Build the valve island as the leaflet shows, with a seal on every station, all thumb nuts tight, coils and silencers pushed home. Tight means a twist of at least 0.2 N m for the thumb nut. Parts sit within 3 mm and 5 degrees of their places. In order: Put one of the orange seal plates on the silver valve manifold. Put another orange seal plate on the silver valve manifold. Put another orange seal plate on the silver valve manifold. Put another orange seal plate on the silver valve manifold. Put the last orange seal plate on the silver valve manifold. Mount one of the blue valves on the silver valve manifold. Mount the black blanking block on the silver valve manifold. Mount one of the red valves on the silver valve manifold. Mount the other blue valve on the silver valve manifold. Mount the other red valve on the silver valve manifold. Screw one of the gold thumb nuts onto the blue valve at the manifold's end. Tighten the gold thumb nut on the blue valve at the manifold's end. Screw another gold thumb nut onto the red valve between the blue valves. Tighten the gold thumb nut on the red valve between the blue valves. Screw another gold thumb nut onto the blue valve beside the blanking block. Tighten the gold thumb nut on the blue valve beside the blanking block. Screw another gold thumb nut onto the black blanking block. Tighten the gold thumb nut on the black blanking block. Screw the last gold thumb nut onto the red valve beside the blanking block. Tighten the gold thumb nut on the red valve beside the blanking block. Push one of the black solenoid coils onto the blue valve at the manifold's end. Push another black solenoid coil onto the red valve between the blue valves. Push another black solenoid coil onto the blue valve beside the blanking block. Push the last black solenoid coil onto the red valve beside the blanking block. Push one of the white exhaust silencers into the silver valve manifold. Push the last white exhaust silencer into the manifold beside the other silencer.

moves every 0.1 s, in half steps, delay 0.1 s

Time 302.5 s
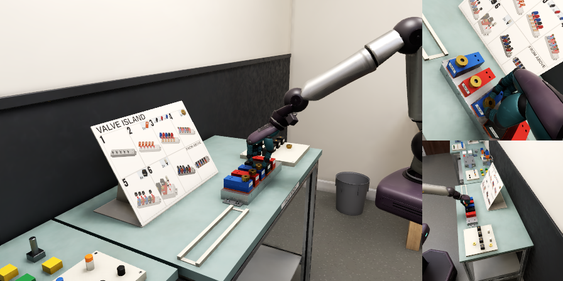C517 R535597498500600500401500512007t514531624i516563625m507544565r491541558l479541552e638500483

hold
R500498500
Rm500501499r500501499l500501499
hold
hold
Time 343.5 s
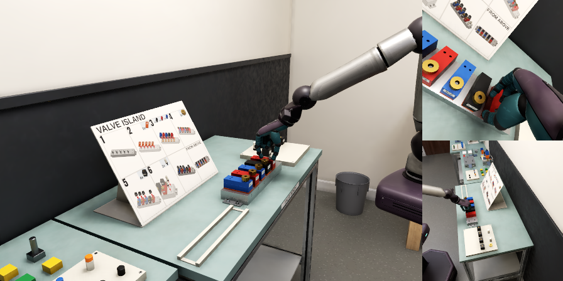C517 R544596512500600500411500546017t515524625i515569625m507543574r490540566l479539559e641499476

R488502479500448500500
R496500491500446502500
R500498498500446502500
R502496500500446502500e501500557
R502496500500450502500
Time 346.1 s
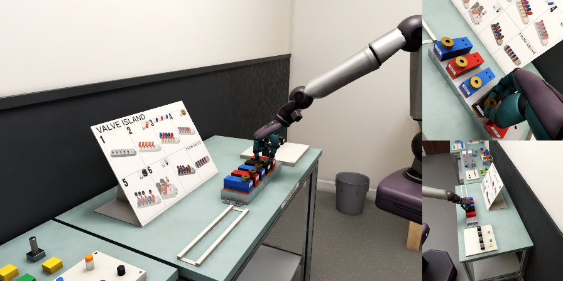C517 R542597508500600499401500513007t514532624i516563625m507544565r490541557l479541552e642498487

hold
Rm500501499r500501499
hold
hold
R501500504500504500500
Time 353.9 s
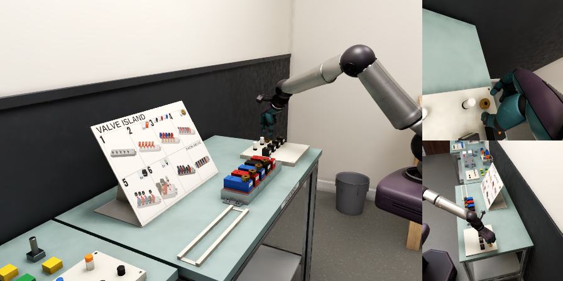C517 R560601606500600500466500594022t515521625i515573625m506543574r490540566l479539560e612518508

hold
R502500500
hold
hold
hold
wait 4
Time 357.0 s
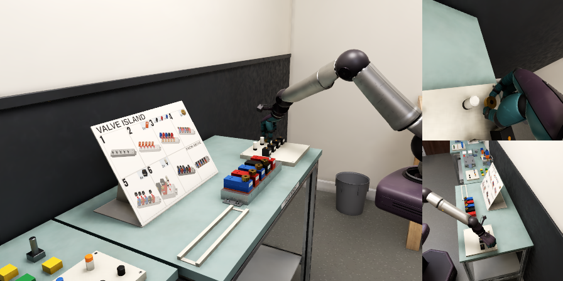C517 R561609607500600500466500594008t515531624i515566625m506544567r491540560l479539554e610521511

R503464496
R502444490500496500500m500500497l500501498
R498424471500486500500
R493416443500474500500m500501498r499501499l500501499
R488426408500458500500
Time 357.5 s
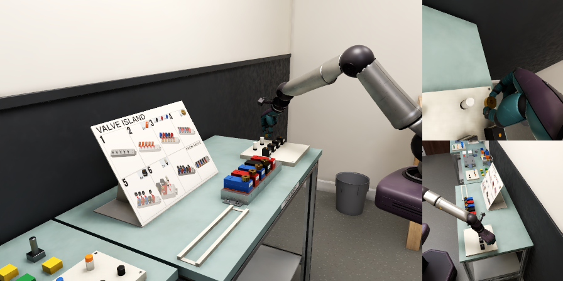C517 R560600605500600500463500593008t515531624i515566625m506544563r491541557l479540552e613517509

R485442381500446500500
R485464362500436500500r500502499l500501499
R483480354500432500500
R483492352498432500500
R481496351498432500500
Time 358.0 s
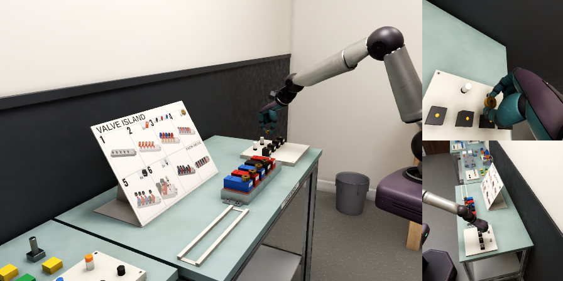C517 R557591581500600500430500572009t515531624i515566625m506545563r490543556l478542551e629505502

R484496350498432500500
R484496350500430502500
R484496350500430502500
R483498352500432502500
R483498352498432500500
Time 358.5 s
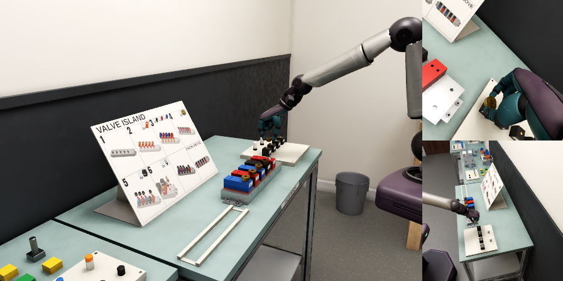C517 R553591551500600500405500532009t515531624i515566625m506545563r490543556l478542550e643499500

R483498352498432500500
R487498365498438500500e510498492
R489498383498446502500
R492498417498462502500
R496498448498476502500
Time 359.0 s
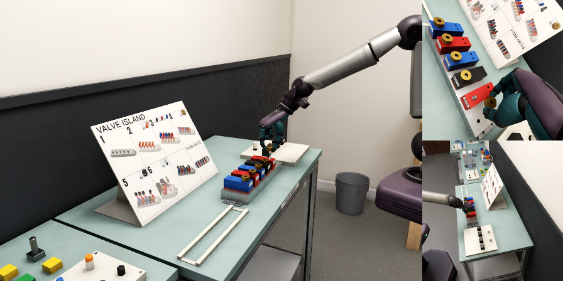C517 R549591525500600500400500490009t515531624i515566625m506545563r490543556l478542550e647498499

R499502475
R502508490
R503510496
R502508498500500500500
hold
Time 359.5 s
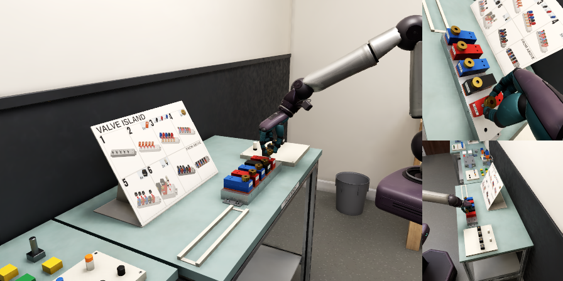C517 R549593520500600499401500483009t515531624i515566625m506545563r490543556l478542550e647498499

hold
hold
R504500501
R504502501502500500500
R504504499
R504504499504500501500
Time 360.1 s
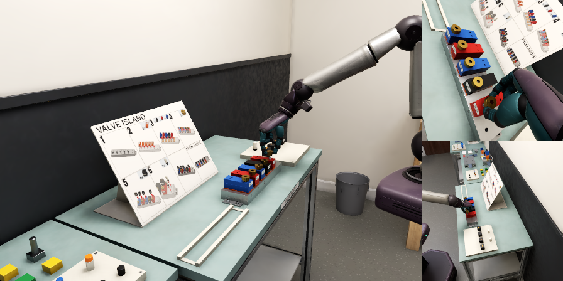C517 R549593520500600500401500483009t515531624i515566625m506545563r490543556l478542550e646498499

R502506498
R502506498
R502510498
R502510498
R504510501500500502500
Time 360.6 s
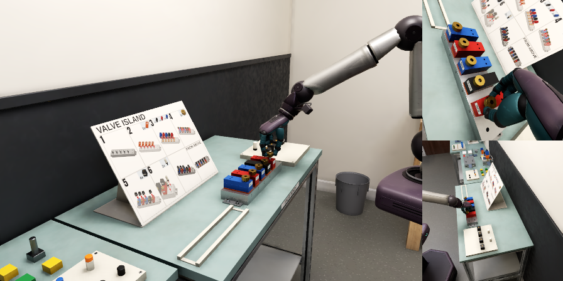C517 R549595520500600501401500483009t515531624i515566625m506545563r490543556l478542550e646498499

hold
R504504501
hold
hold
hold
R502500498500528500500
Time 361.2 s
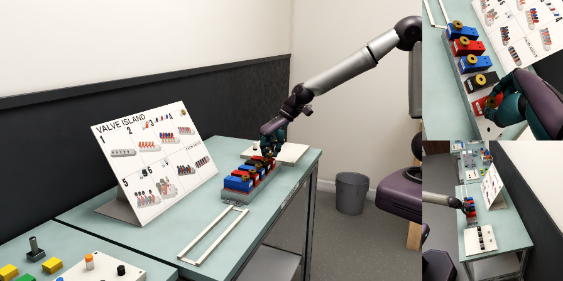C517 R549596520499600501401499483009t515531624i515566625m506545563r490543556l478542550e646498500

R502502498500556500500
R504502499500574500500
R504500499500578502500
R504500501500576502500
R502500500500574502500
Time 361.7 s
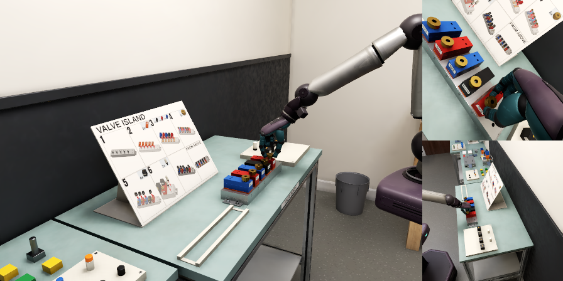C517 R549596520500600501401500515008t515532624i515566625m506545563r490543556l478542550e647497492

R502500500502560502500t500505499i501493499
R502498500502540502500t500499500i500499500
Rt500498500i500502500
Rt500497500i500502500
hold
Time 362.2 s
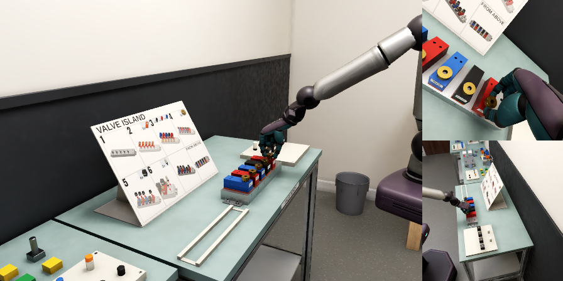C517 R549596520499600501413498549011t515530624i515568626m506545563r490543556l478542550e645498481

hold
hold
hold
R497496493
R488494479498500498500
R495492476t500498500i500499500m500499502r500499502l500499501
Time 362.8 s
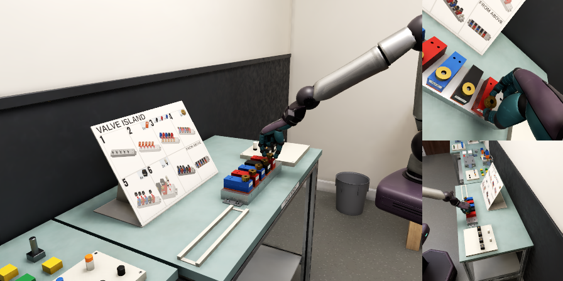C517 R549596519499600501414498550013t514528624i515569626m506545563r490543556l478542550e645498480

R519494486m500499506r500498504l500499503
R543498509498500500500m500499509r500497505l501498506
R552498533m500500508r500499506
R537500548t501499500i500495499l500500503
R512500549i500489498r500500503l500500502
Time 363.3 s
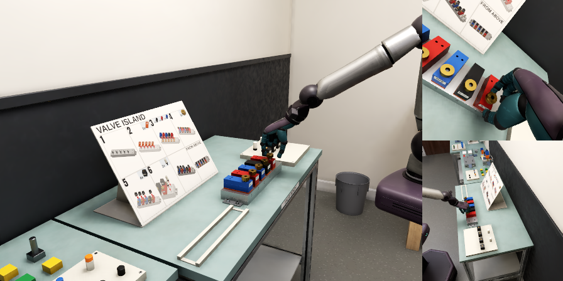C517 R552595519499600500413499550019t514527624i515578627m506543572r490540562l479539556e648497481

R476500530i501489498l500500502
R445500507i500497500m500500501r500500502
R437500481i500500501e445518479
R443498458i500502501m500500501l500500501
R466496446i500501500m500500501
